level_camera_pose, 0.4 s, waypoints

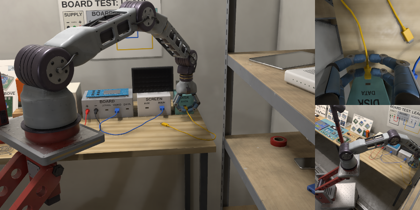R 116 597 1615, 0 100 0, -100 0 -7, 5, tips 19 -11 131, 18 11 131, -18 14 132, -18 -14 132. Base. Camera 1437, -1 33 94, 100 3 0
R529649654500600500400500493005t500500500i500500500m500500500r500500500 B500500500

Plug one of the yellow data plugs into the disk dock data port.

R529649655500600500400500493005m500487493r500513493
